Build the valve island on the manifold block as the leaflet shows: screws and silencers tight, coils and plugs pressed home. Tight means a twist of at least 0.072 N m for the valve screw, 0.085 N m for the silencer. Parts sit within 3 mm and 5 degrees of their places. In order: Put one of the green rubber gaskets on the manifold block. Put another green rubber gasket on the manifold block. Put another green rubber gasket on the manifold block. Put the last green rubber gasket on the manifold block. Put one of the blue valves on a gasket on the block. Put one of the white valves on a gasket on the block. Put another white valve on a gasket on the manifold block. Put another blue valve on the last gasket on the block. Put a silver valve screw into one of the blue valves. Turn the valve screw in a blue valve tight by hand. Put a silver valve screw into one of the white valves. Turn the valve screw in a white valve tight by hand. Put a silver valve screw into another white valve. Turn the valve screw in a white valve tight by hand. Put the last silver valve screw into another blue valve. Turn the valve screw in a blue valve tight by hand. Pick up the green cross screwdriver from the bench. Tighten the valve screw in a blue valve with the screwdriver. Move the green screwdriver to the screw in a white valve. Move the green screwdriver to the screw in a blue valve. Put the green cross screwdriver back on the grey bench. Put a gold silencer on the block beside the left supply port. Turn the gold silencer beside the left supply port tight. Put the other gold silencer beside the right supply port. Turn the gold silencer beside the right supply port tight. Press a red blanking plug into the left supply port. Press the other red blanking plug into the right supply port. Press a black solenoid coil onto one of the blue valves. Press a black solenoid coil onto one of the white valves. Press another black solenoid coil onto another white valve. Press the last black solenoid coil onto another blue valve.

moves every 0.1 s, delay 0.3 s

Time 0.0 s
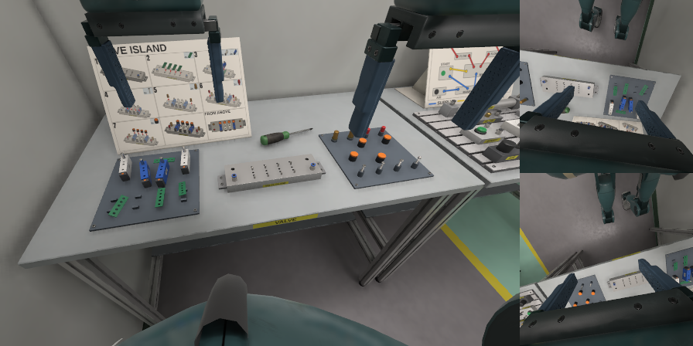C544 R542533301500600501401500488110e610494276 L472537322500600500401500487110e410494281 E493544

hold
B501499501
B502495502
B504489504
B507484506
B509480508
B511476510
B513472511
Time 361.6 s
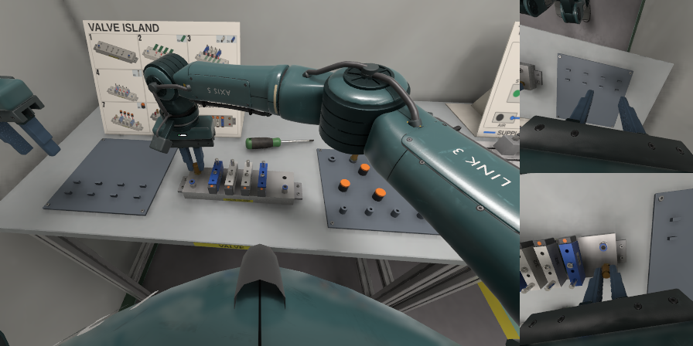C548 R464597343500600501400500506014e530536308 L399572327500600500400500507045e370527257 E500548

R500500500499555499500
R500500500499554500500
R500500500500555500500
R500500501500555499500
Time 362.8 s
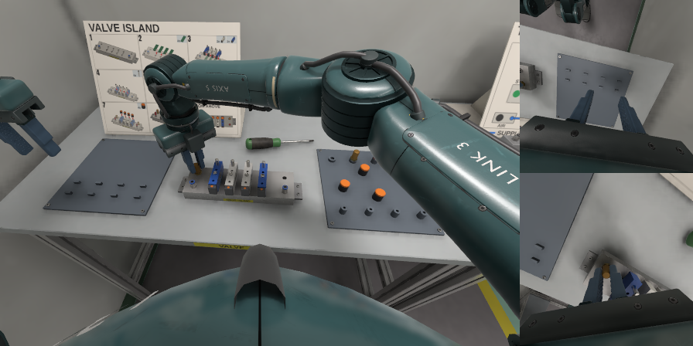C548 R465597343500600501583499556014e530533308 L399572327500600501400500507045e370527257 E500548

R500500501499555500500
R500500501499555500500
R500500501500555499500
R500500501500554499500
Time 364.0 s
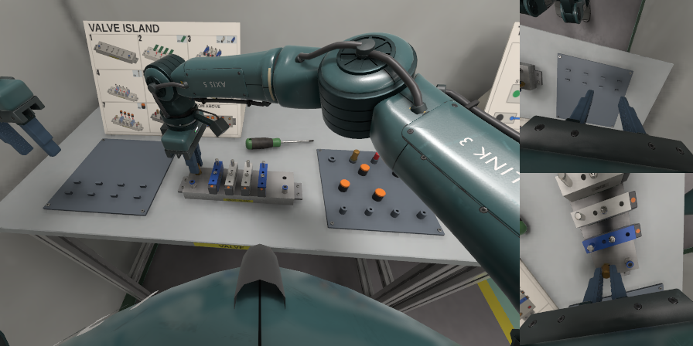C548 R464597343500600501483501401014e528529307 L399572327500600501400500507045e370527257 E500548

R500500500500458500500
R500500500500450500500
R500500500500450500500
R500500500500450500500
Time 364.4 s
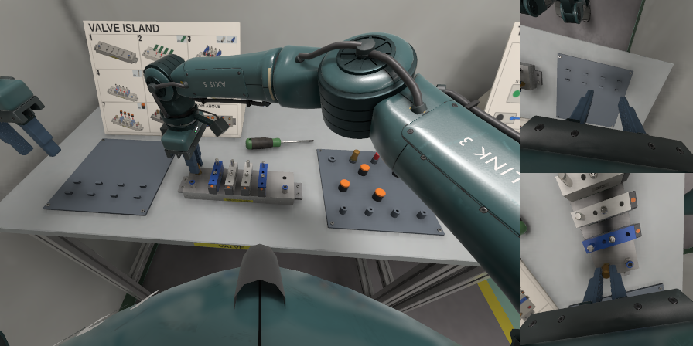C548 R464597343500600500494500400016e528529307 L399572327500600500400500507045e370527257 E500548

R500500500500450500500
R500500500500450500500
R500500500500450501500
R500500500500450501500
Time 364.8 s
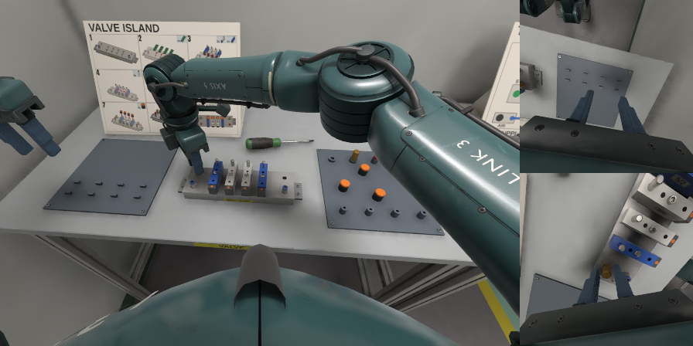C548 R464597343501600500563500423026e529531307 L399572327500600500400500507045e370527257 E500548

R501501500501450500500
R500500500501450500500
R499500500500450500500
R500500500500450500500
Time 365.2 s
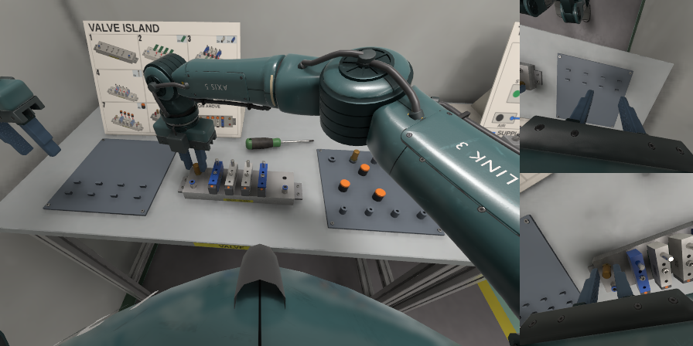C548 R465597343500600500599500488026e529533307 L399572327500600500400500507045e370527257 E500548

R500500500500450501500
R500500500500451501500
R500500500500451500500
R500500500500450500500
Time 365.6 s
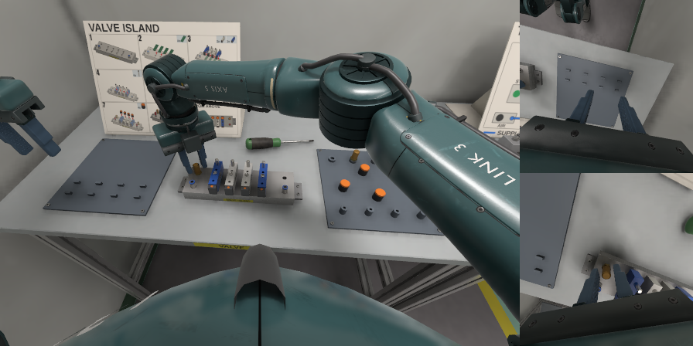C548 R465597343501600501580499560026e529534308 L399572327500600500400500507045e370527257 E500548

R500500500500450500500
R500500500500450500500
R500500500500450501500
R500500500500450501500
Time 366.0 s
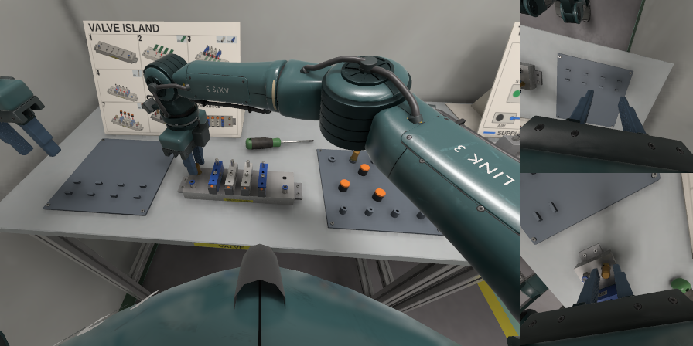C548 R465597343500600501518499598026e530535308 L399572327500600500400500507045e370527257 E500548

R500501500500454500500
R500507500500472500500
R500512499500490500500
R500509500
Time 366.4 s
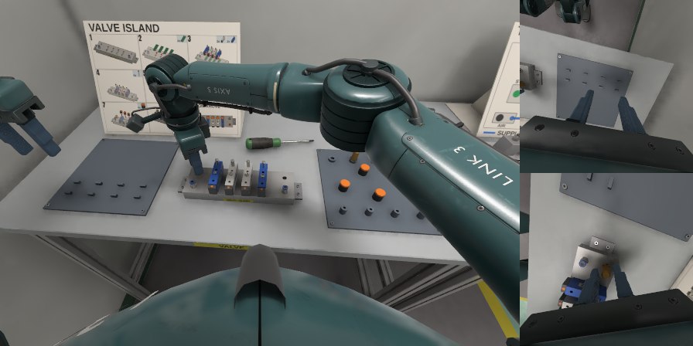C548 R465597343500600500445500583026e530536308 L399572327500600500400500507045e370527257 E500548

R500503500
hold
hold
hold
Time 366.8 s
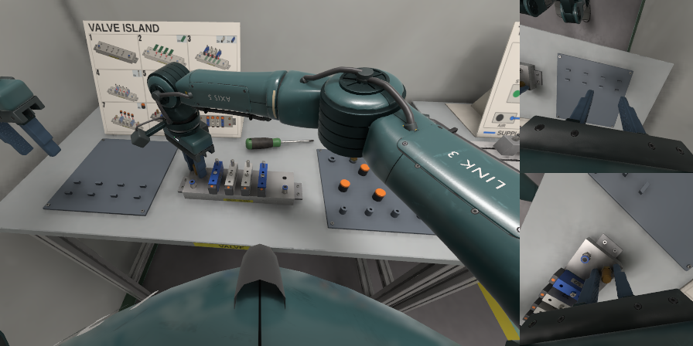C548 R465601343500600500425500567026e530538308 L399572327500600500400500507045e370527257 E500548

R500500500500500500474
hold
hold
hold
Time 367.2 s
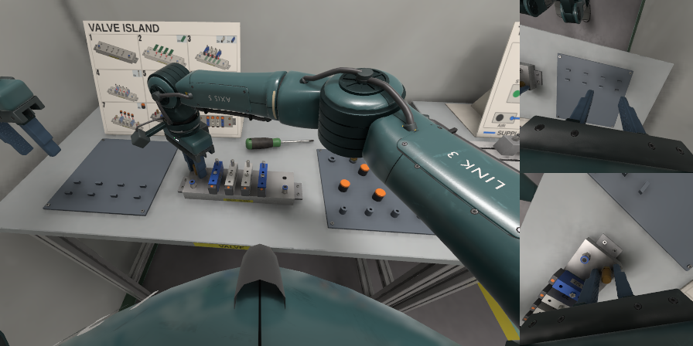C548 R465601343500600500426500567024e530538308 L399572327500600500400500507045e370527257 E500548

R500500500500511500500
R500500500500530500500
R500500500500543500500
R500500500500547500500
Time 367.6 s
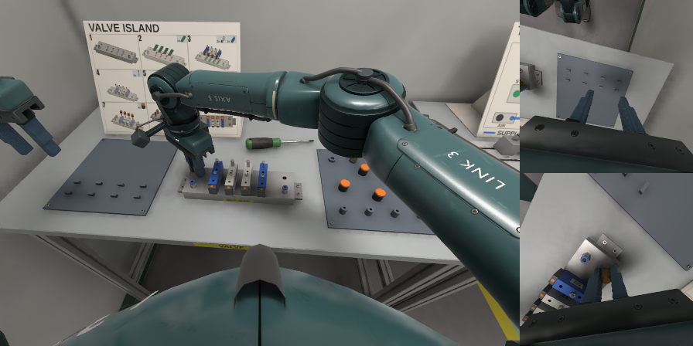C548 R465601343500600500427500568016e530538308 L399572327500600500400500507045e370527257 E500548

R500500500500547499500
R500500500500547499500
R500500500500548500500
R500500500500548500500
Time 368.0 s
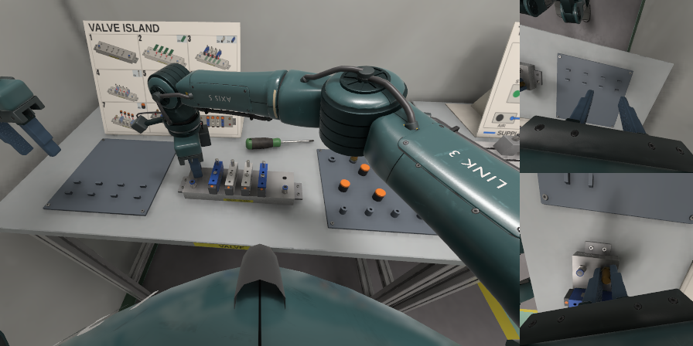C548 R464601343500600501482499598015e530537308 L399572327500600500400500507045e370527257 E500548

R501500500499547499500
R500500500499547500500
R500500500500547500500
R500500500500547500500
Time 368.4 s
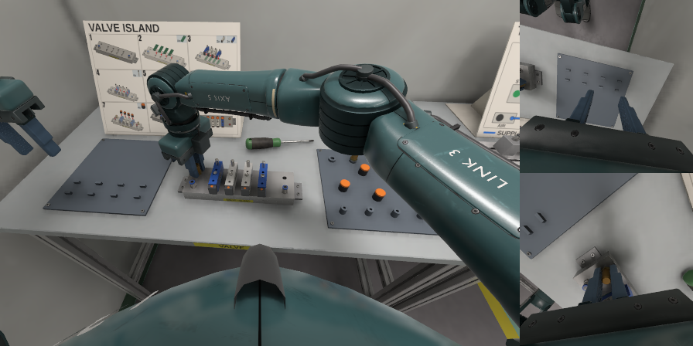C548 R464601343500600501551499586015e530537308 L399572327500600500400500507045e370527257 E500548

R500500500499548500500
R500500500499548500500
R500500500500541500500
R500500500500530499500
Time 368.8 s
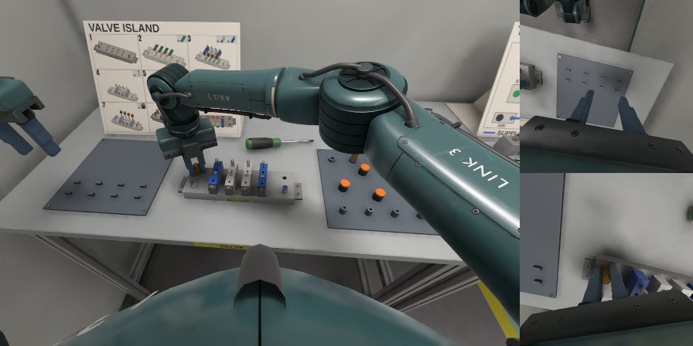C548 R465601343500600501595500532015e530536308 L399572327500600500400500507045e370527257 E500548

R500500500499523500500
R500500500500521500500e500494499
R500500500500521500500
R500500500499520500500
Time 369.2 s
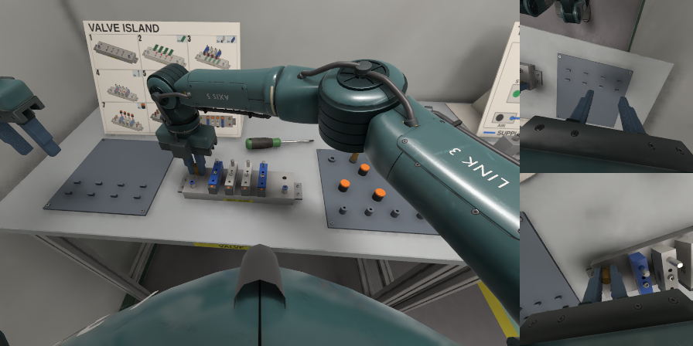C548 R465601343500600501597500477015e529535308 L399572327500600500400500507045e370527257 E500548

R500500500500520500500
R500500500500521500500
R500500500499521500500
R500500500500520500500
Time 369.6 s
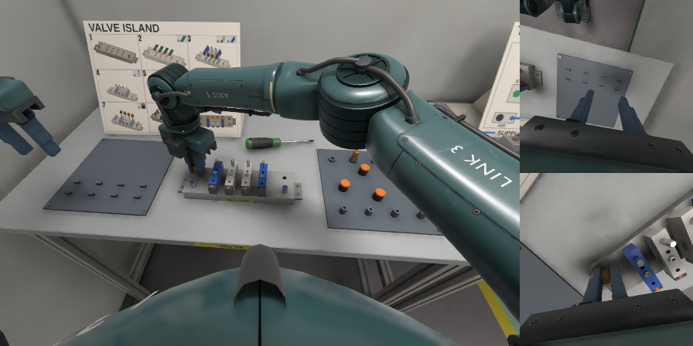C548 R465601343500600501585500448015e529534307 L399572327500600500400500507045e370527257 E500548

R500500500500520499500
R500500500499520500500
R500500500500521500500
R500500500500521500500
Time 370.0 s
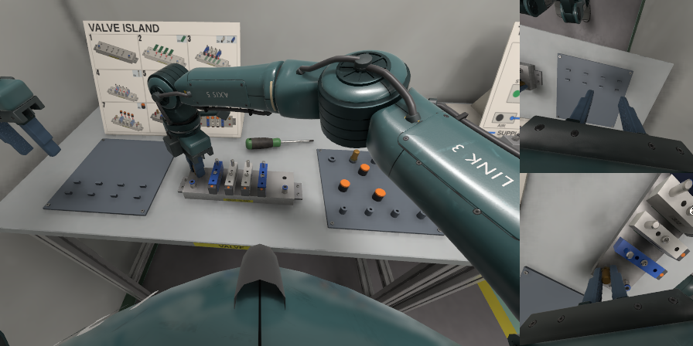C548 R465601343500600501565500424015e529533307 L399572327500600500400500507045e370527257 E500548

R500500500499518500500
R500500500499512500500
R500500500500499500500
hold
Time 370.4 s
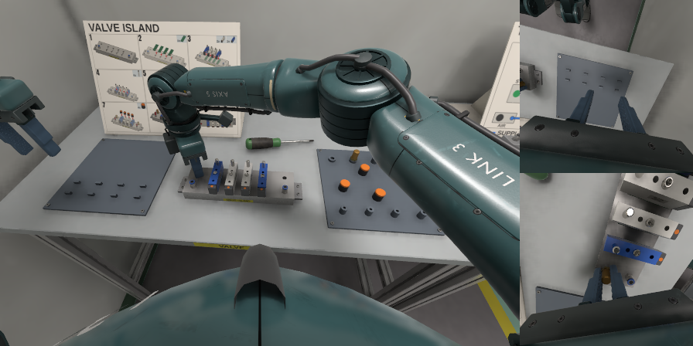C548 R465601343500600501539501408015e529533307 L399572327500600500400500507045e370527257 E500548

hold
hold
hold
R500500500500500500510
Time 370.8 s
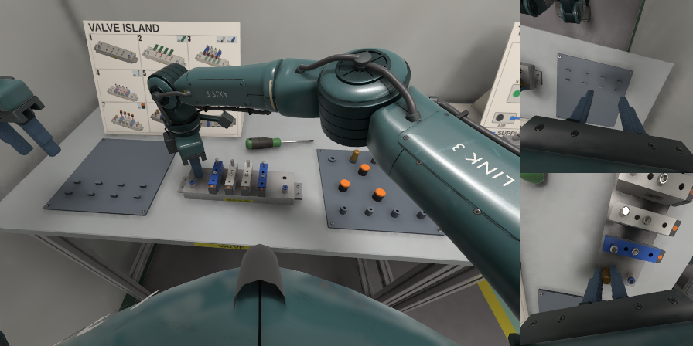C548 R465601343500600501538500408015e529533307 L399572327500600500400500507045e370527257 E500548

R500500500500500500509
hold
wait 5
R500499500
R500491500
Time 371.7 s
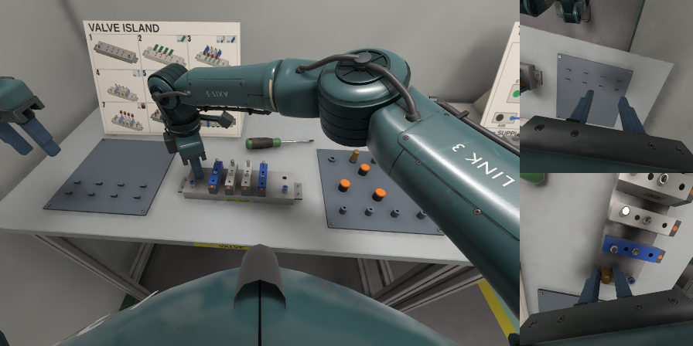C548 R465601343500600501538500408024e529533307 L399572327500600500400500507045e370527257 E500548

R500481500500499500500
R503474500500489500503
R507471501500477500500
R518474503500466500500
R531478505500459500500
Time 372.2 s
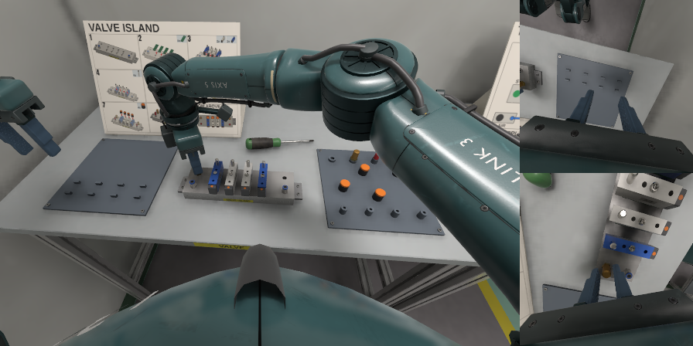C548 R465595343500600501541501409025e529531307 L399572327500600500400500507045e370527257 E500548

R543484506500459500500
R549490507499462500500
R552494508499465500500
R553497508500468500500
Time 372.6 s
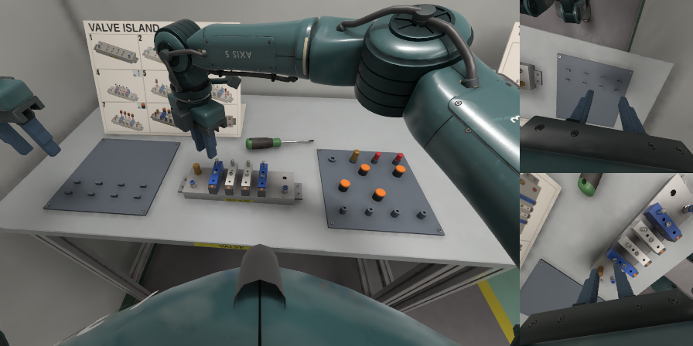C548 R475585344500600501581500442027e538524309 L399572327500600500400500507045e370527257 E500548

R554499508500467500500
R554500509500464500500
R553501508499462500500
R553500508499462500500
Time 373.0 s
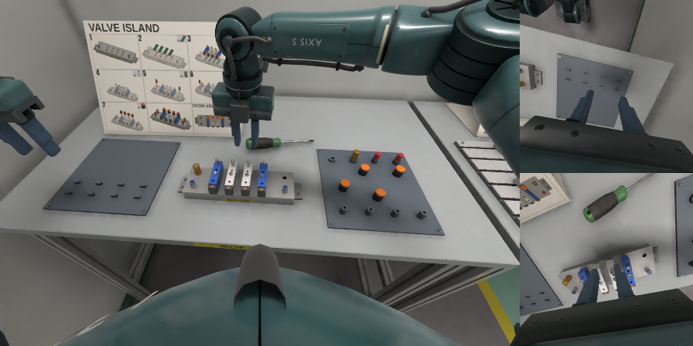C548 R498582347500600501600500490027e560522312 L399572327500600500400500507045e370527257 E500548

R553500508500462500500
R553500508500462500500
R553501508500465499500
R553502508500468499500e532502484
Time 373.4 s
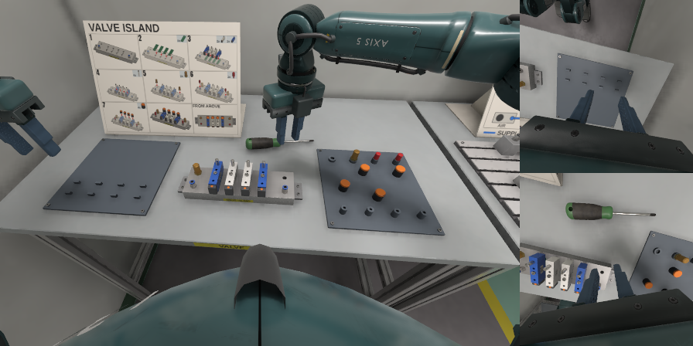C548 R521582351500600500589500545027e580524309 L399572327500600500400500507045e370527257 E500548

R553504508500467500500e529502484
R552507508500463500500
R546514507501459500500
R538520506501457500500
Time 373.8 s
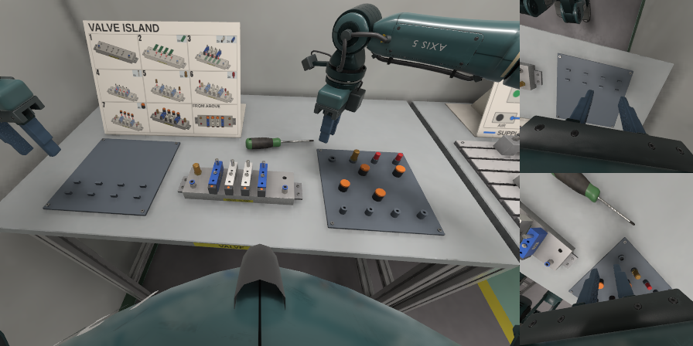C548 R545583354501600500554500584027e596526303 L399572327500600500400500507045e370527257 E500548

R525521505501461500500
R512520502500468500500
R504513501500480499500
hold
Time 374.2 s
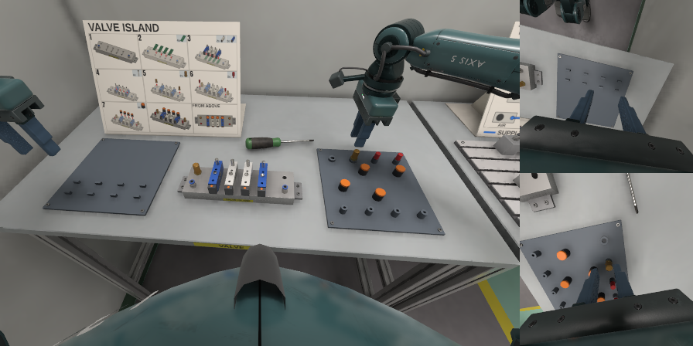C548 R563590357500600501497499600027e606530297 L399572327500600501400500507045e370527257 E500548

R500500500
hold
hold
hold
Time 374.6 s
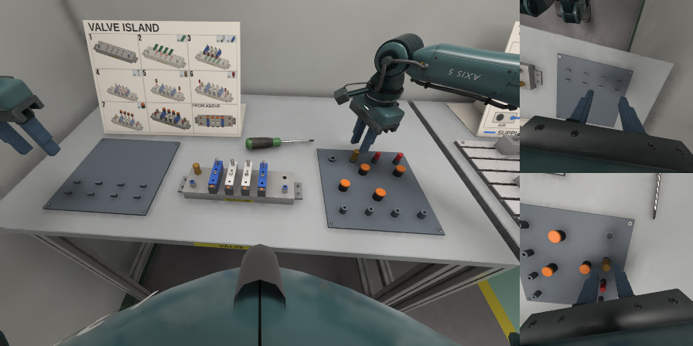C548 R565594357501600501473500596027e607533296 L399572327500600500400500507045e370527257 E500548

R500506500
R500512500
R501514500499500501500
R500511500
R500508500
R500507500
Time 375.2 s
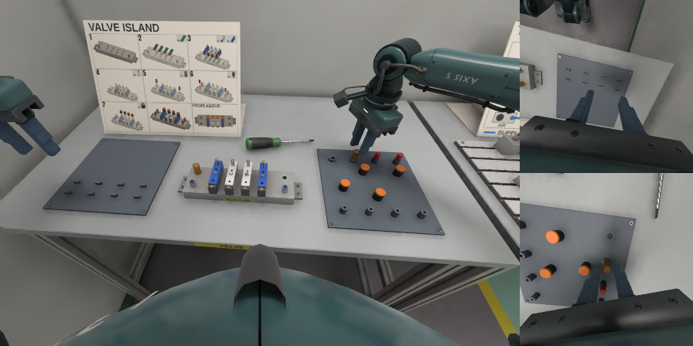C548 R566597357501600501473500596027e607534296 L399572327500600500400500507045e370527257 E500548

R500504500
hold
R500500500500500500481
hold
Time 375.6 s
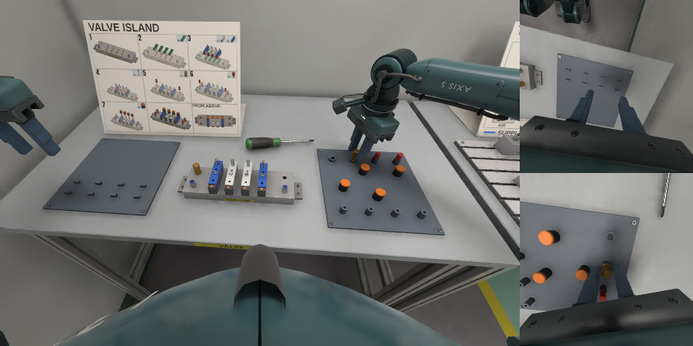C548 R566601357500600500473500596027e607536296 L399572327500600500400500507045e370527257 E500548

hold
hold
hold
hold
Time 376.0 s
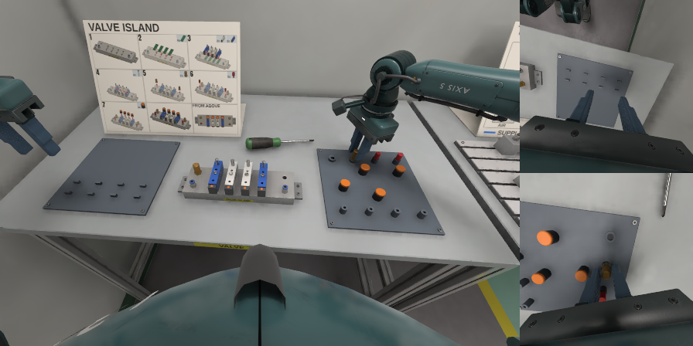C548 R566601357500600500473500596017e607536296 L399572327500600500400500507045e370527257 E500548

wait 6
R499491499
R495481498
R482476493
R469478488e492486505
R459485484
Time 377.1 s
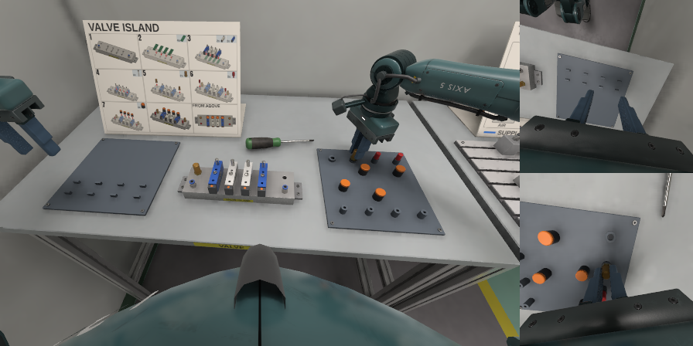C548 R566600357500600500473500596014e607535296 L399572327500600500400500507045e370527257 E500548

R454494482
R453499482500500500500
R453500482
R452501481
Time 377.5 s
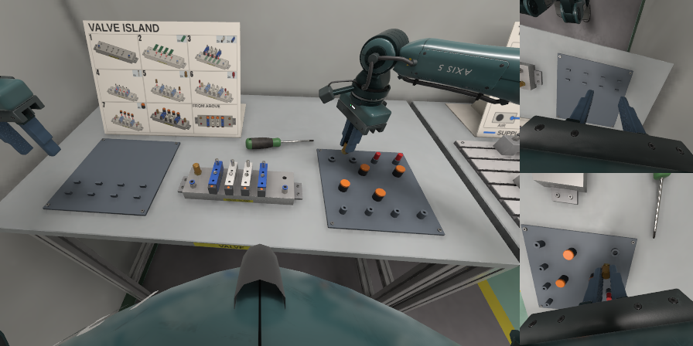C548 R553591352500600500473500596014e604530298 L399572327500600501400500507045e370527257 E500548

R453501481
R459502484
R465505486
R479509492
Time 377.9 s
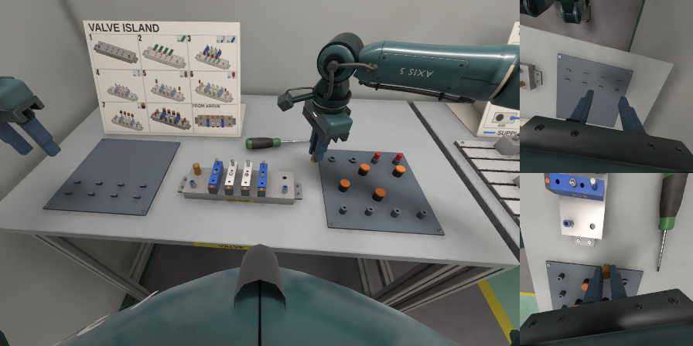C548 R532591344501600500473500596014e594530304 L399572327500600500400499507045e370527257 E500548

R491510497e495501502
R498507499
R500502500
hold
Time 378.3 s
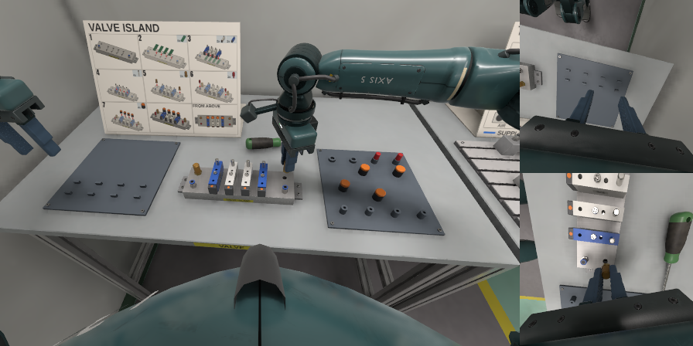C548 R518593339501600501473500596014e585531308 L399572327500600500400500507045e371527257 E500548

hold
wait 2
R501502499
R501504498
R501505499500501500500
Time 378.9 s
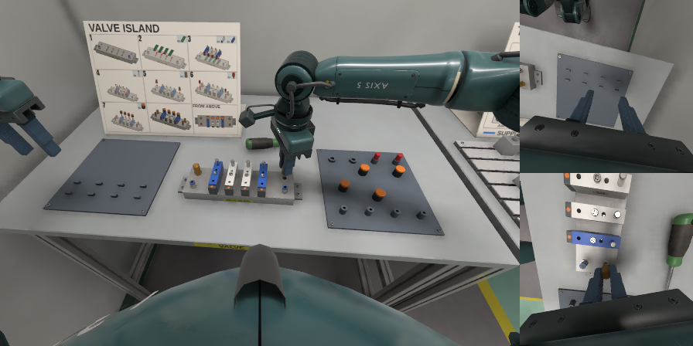C548 R517595339500600500473500596014e584531309 L399572327500600500400500507045e370527257 E500548

R500505500
R500505500
R500504500
R500500500
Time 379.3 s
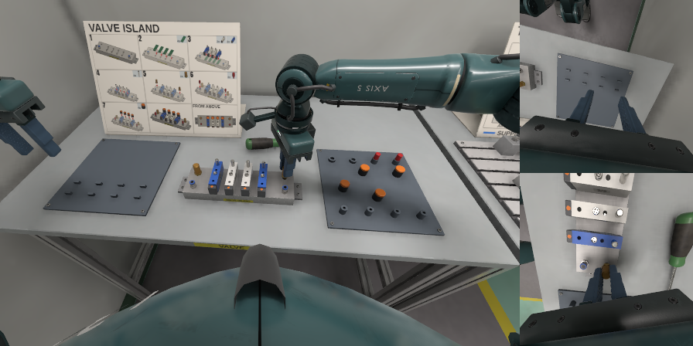C548 R518596338500600500473500596014e585531309 L399572327500600500400500507045e370527257 E500548

hold
hold
hold
hold
hold
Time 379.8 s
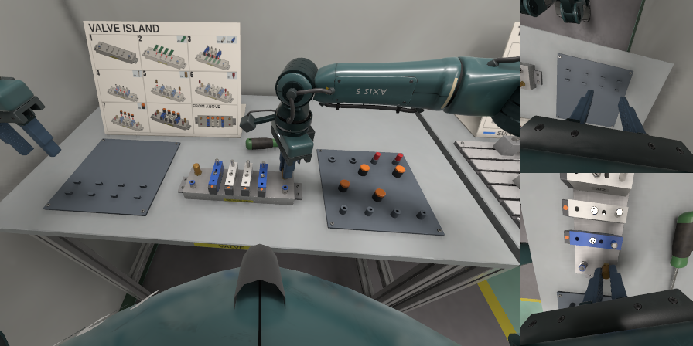C548 R518598338500600501474499597014e585532309 L399572327500600500400500507045e370527257 E500548

R500500500500503500500
R500500500500521500500
R500500500500541500500
R500500500500550499500
R500500500500551499500
R500500500500551500500
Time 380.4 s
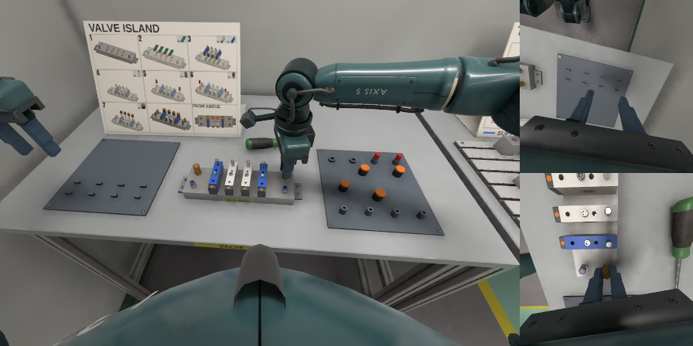C548 R518598338500600501496499600014e585532309 L399572327500600500400500507045e370527257 E500548

R500500500500551500500
R500500500500551500500e499495500
R500500501500552500500
R501500501500551500500
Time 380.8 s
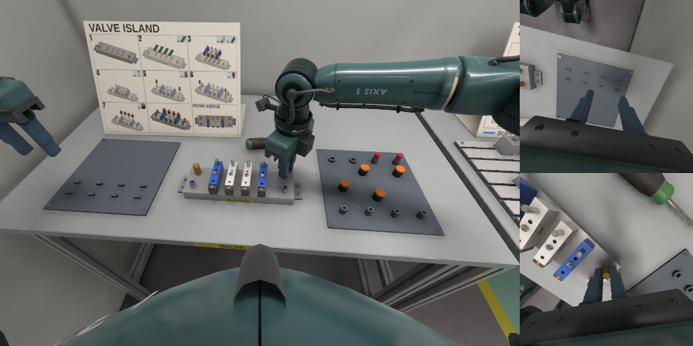C548 R518598338500600501567499575014e585532309 L399572327500600500400500507045e370527257 E500548

R501500501500552500500
R501500501500551500500
R501500501500551500500
R501500501500552500500
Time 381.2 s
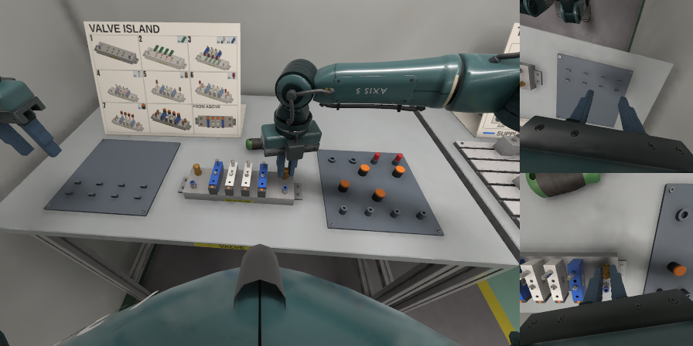C548 R517598338500600501600500506014e585531309 L399573327500600501400500507045e370527257 E500548

R501500501500552500500e498494500
R502500501499552500500
R502500500500552500500
R502500500500551500500
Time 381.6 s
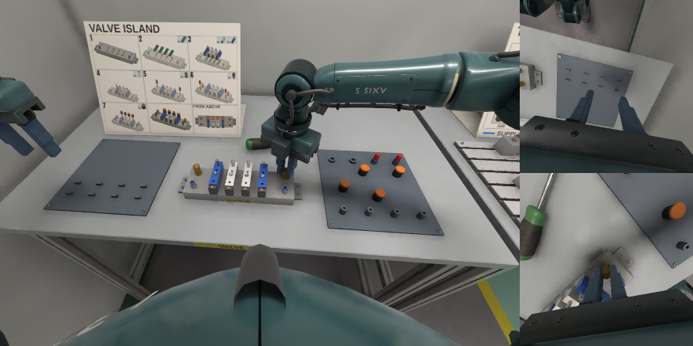C548 R517598338500600501576500434014e584530309 L399573327500600500400500507045e370527257 E500548

R502500500499548500500
R502499500499530500500
R502499500500511499500
hold
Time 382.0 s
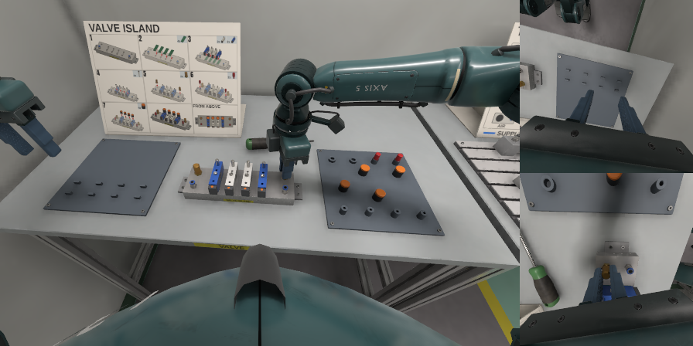C548 R517598338500600501509501400014e584528308 L399572327500600500400500507045e370527257 E500548

hold
R500500500500500500500
hold
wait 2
R501500500500476500510
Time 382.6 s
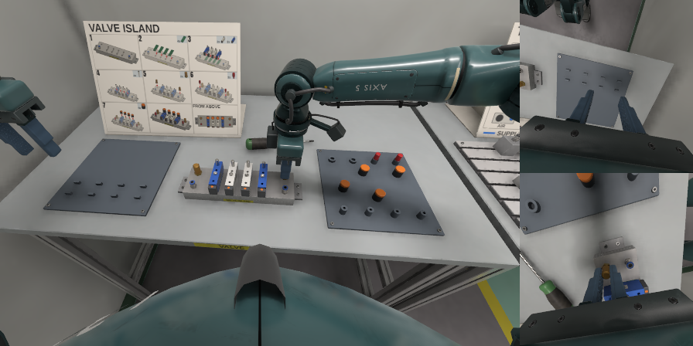C548 R517598338500600501490501401014e584528309 L399572327500600501400500507045e370527257 E500548

R502500500500453500507
R502500500500446500500
R500499500500446500500
R500500500500445500500
R500500500500445500500
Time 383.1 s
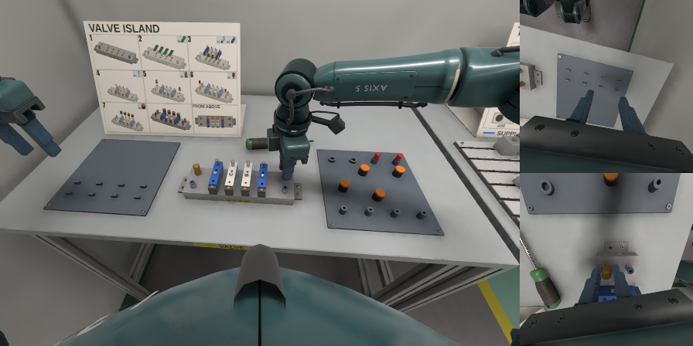C548 R517598338500600501524501403022e584529309 L399572327500600500400500507045e370527257 E500548

R500500500500445500500e500500500
R500500500501446500500
R500500500501446500500
R500500500500445500500
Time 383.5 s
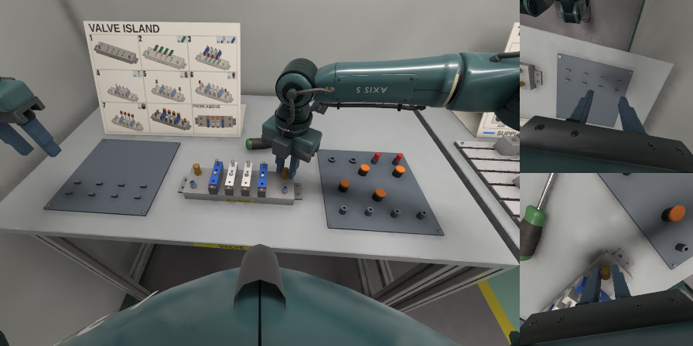C548 R518598338500600500588500452021e584530309 L399572327500600500400500507045e370527257 E500548

R500500500500445500500
R500500500500445500500
R500500500500445500500e500501500
R500500500500446500500
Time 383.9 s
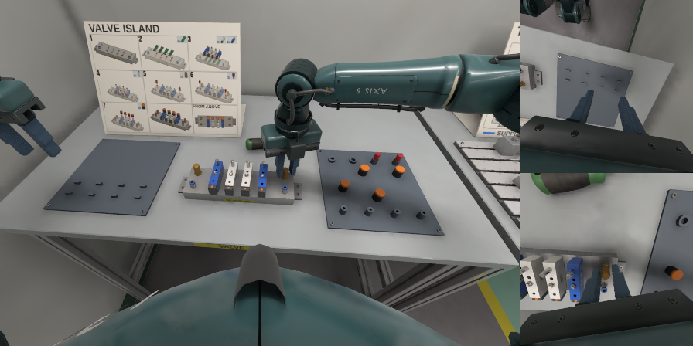C548 R518598338500600501595499532021e585531309 L399572327500600500400500507045e370527257 E500548

R499500500500445500500
R500500500500445500500
R500500500500445500500e500500500
R500500500500445500500
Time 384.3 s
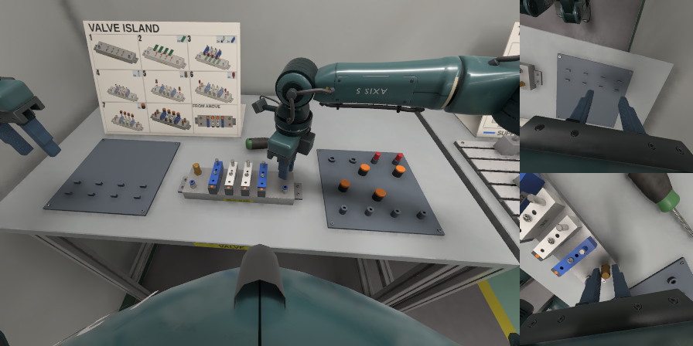C548 R518597338501600501541499591021e585532309 L399572327500600500400500507045e370527257 E500548

R500500500500446500500
R500500500500446500500
R500500500500445500500
R500500500500445500500
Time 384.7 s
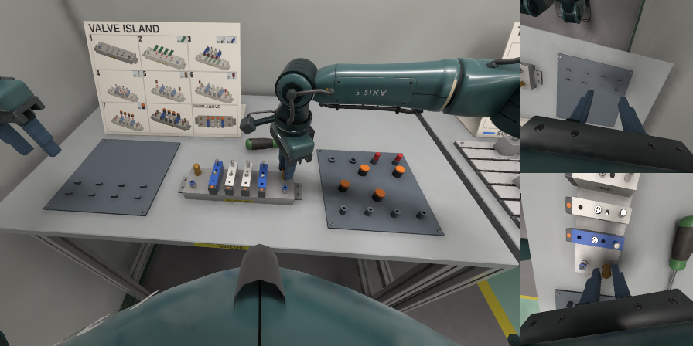C548 R518598338500600501460499591021e585533309 L399572327500600501400500507045e370527257 E500548

R500500500500445500500e500500500
R500500500500445500500
R500500500500446500500
R500500500500446500500
